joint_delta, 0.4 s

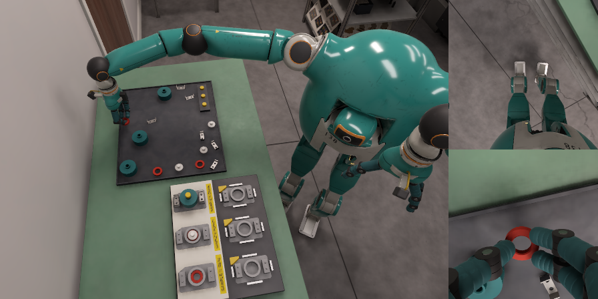R joints 52 88 -50 40 -80 85 -62, 376 -734 68, 0 1 -100, -88 -47 0, 13, tips 0 -16 145, 12 14 147, -12 15 146. L joints 109 52 -53 109 -66 109 -2, 362 85 307, 0 0 -100, 0 -100 0, 126, tips 0 75 145, 12 -74 147, -12 -74 147. Torso joints 470. Base. Camera 779 -90 916, -47 -26 -85, -49 87 1

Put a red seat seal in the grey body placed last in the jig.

R500560514680510511639487t500508496i500494498m500494498
